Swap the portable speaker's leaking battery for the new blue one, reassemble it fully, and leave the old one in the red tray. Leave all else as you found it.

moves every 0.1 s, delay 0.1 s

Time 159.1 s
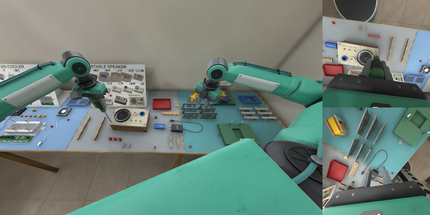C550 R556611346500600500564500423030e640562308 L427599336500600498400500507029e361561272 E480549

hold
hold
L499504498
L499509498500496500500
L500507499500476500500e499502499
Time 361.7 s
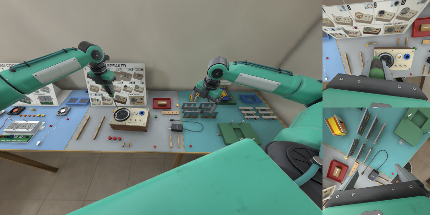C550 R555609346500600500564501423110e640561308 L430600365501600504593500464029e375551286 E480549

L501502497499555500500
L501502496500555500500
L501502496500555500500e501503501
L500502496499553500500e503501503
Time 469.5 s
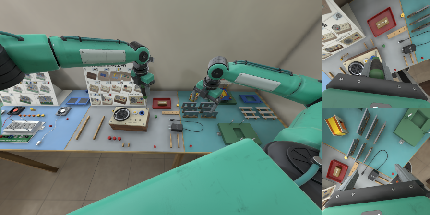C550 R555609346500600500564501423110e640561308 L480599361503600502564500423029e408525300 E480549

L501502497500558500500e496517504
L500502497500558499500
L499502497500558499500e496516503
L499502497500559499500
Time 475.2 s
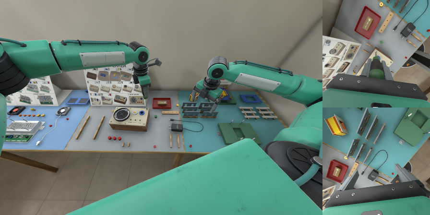C550 R555609346500600500564501423110e640561308 L480599360503600502526501404029e406529300 E480549

L499502497499558499500e499516504
L498502496500558499500
L498502496500559500500e500513503
L498502497500559500500e501512503
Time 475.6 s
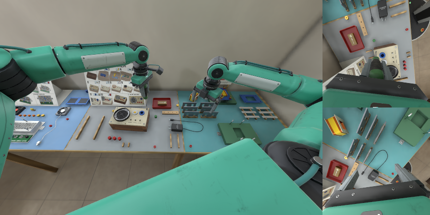C550 R555609346500600500564501423110e640561308 L480599359503600498444500417029e405534301 E480549

L497502498500558500500
L497502498500558499500e500509502
L497501499500554499500
L498496499500534500500
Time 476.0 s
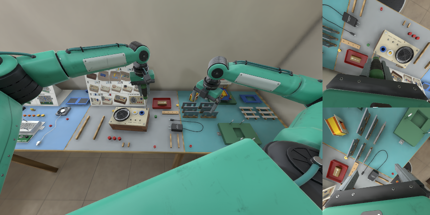C550 R555609346500600500564501423110e640561308 L479599358500600496401500489029e405538302 E480549

L499491499500508500500
L500490499500477499500e501493499
L502494498501454499500e501492499
L502498498501445500500e501494499
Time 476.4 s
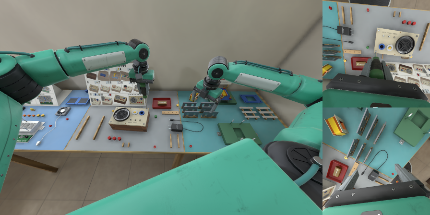C550 R555609345500600500564501423110e640561308 L479597358500600496400500503029e405537301 E480549

L502499499500443500500e502493499
L501499500500443500500
L501499501500443500500e503491499
L501499501500443500500
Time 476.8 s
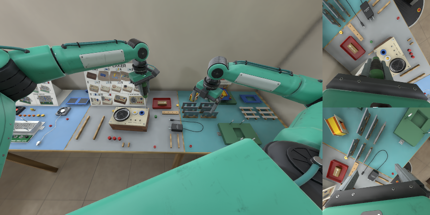C550 R555609345500600500564501423110e640561308 L480597359503600498439500421029e405533301 E480549

L501498501501442500500e504489498
L500499500500442500500
L498498501500443500500e505488498
L498498502501442500500e507485498
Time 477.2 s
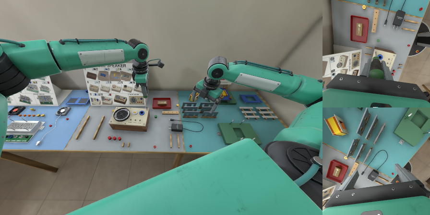C550 R555609345500600500564501423110e640561308 L480597360504600500509500400029e406529300 E480549

L498498501501442500500e508485498
L498499500500443499500e508487498
L497499500500443499500
L496498499500442500500e511486498
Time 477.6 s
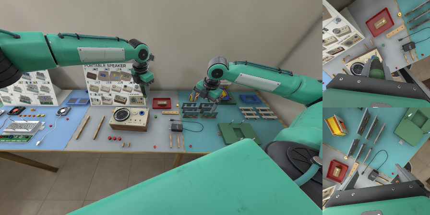C550 R555609345500600500564501423110e640561308 L480597361502600503581500442029e408522298 E480549

L497498499500442500500e513484497
L497498498501443500500
L497499498501442500500e514486498
L497500497500442500500
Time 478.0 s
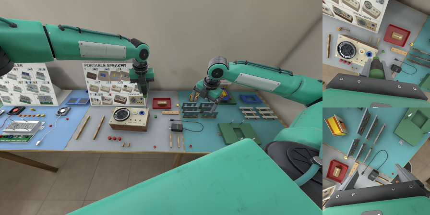C550 R555609345500600500564501423110e640561308 L478597361499600504594500534029e414513296 E480549

L497500497500442500500e516487497
L497500496500442500500
L498499496501447500500e516488497
L499499497501467500500
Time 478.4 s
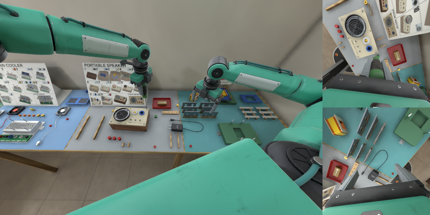C550 R555609345500600500564501423110e640561308 L477597360496600502545500590029e419509295 E480549

L499499498500488500500
hold
hold
L500504498
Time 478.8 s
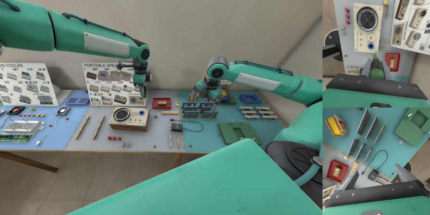C550 R555609346500600500564501423110e640561308 L477597360496600500516500599029e421507295 E480549

L500508498e498510506
L500507499e498510505
L499503499500500500500e500507504
L499502498
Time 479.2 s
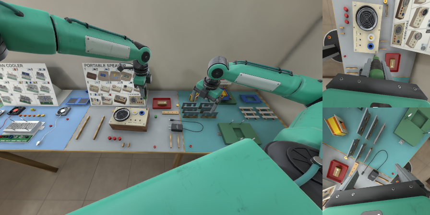C550 R555609346500600500564501423110e640561308 L477599360496600501516500599029e420508295 E480549

hold
L499502499500504500500
L500502500500525500500
L500502501500548500500e489516506
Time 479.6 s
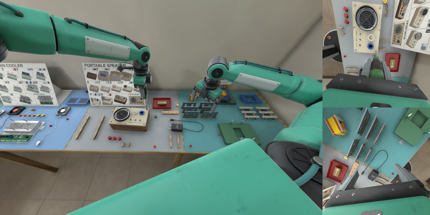C550 R555609346500600500564501423110e640561308 L477599360496600501518500598029e420509296 E480549

L501502501500558500500
L501502501500560500500e487519506
L501502501499560500500
L502502500499560499500e488519505
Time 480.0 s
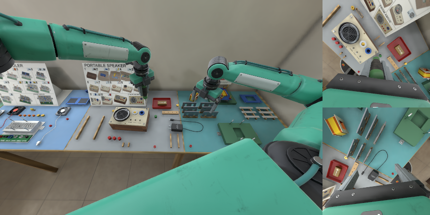C550 R555609346500600500564501423110e640561308 L478599361498600504588500548029e413517298 E480549

L502502499500561499500
L502502498500561499500e490520505
L502502498500561500500
L502502498500562500500e492521505
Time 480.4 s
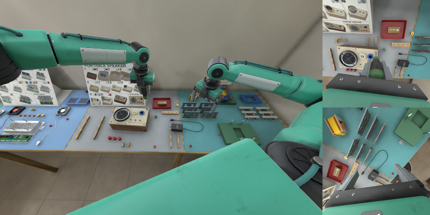C550 R555609346500600500564501423110e640561308 L479599361501600504596500473029e410522299 E480549

L502502497500561499500e494517504
L501502497500561499500
L501502496500561499500e495519504
L500502496500561499500e497517504
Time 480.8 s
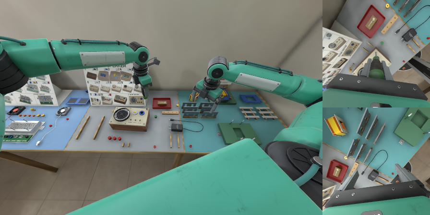C550 R555609346500600500564501423110e640561308 L480599360503600502538500408029e407528300 E480549

L499502496500560499500e498516504
L499502496500559499500e498517504
L499502497500549500500e499514503
L499502498500538500500
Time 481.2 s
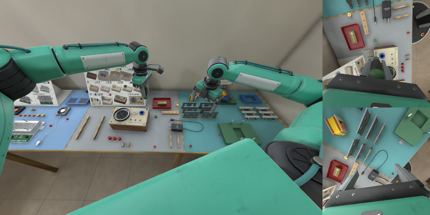C550 R555609346500600500564501423110e640561308 L480599359503600498452500412029e405534301 E480549

L498502498500533499500e500508502
L498502498500532499500
L498502498500532499500
L499502498500532500500e502506502
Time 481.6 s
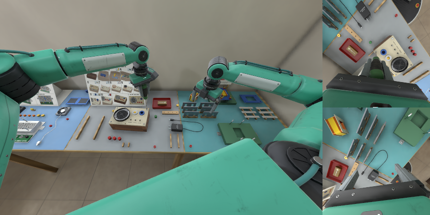C550 R555609346500600500564501423110e640561308 L479599359502600496412500452029e405538302 E480549

L499502498500531500500
L498502498500530500500
L498502499500524499500
L499502499500517499500e501503501
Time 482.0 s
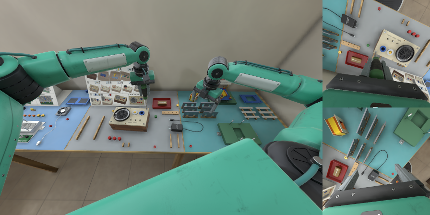C550 R555609346500600500564501423110e640561308 L479600358500600496401500489029e405539302 E480549

L499502499500513500500
L499502499500512500500
L500499499500500500500
hold
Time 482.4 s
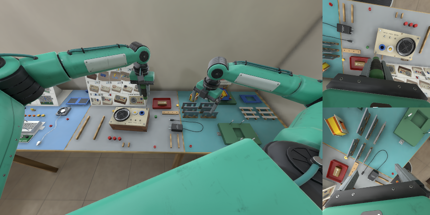C550 R555610346500600500564501423110e640561308 L479600359499600496400500509029e405539302 E480549

hold
hold
hold
R498499499500500500460 L499498499
R492497499498500503460 L499491499
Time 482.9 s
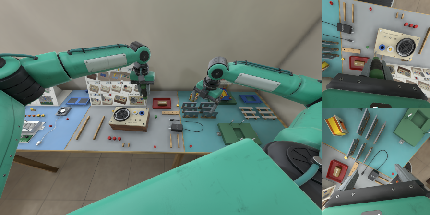C550 R555609345500600500564501423110e640561308 L479600358499600496400500505029e405539302 E480549

R484494498495500506460 L499483498500499500500
R472491498491500511500 L500479497500495500500
R461489498487500516500 L500480495499490500500
R452486499484500519460 L501487493497483501500e505492500
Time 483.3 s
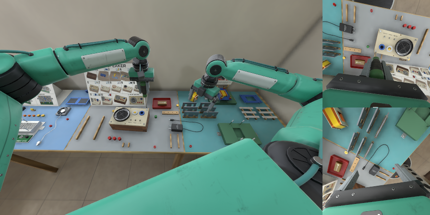C550 R549608345491599493564500423102e638562311 L479594358500600495400500502029e405537302 E480549

R446483499482500521460 L502494492495476502500e507494501
R444482498482500523468 L503498490494471502500e506496501
R445481498482500523500 L503499488494468502500e504498501
R450482498483500521500 L504498487494466502500e502498500
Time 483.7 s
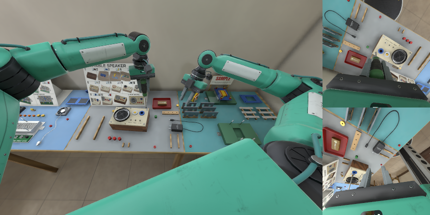C550 R527601345462587468564500423030e630566321 L480591355500599489405497469029e407534301 E480549

R457484499486500518500 L504498488494467502500e502498500
R468488499490501514500 L504499489494467502500e501498500
R479492499493501509500 L504499488494467502500e499499500
R490495499 L504498488494467502500e498498499
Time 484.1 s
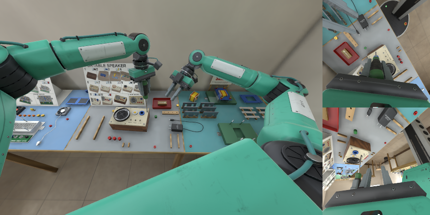C550 R509595345442566452564500423030e621572328 L482591351505598481432489428029e407532301 E480549

L504498489494467502500e497498498
R499498498500500501500 L504499489493466502500e496498498
L505499489494466501500e494497497
L506498489495467500500e490497495
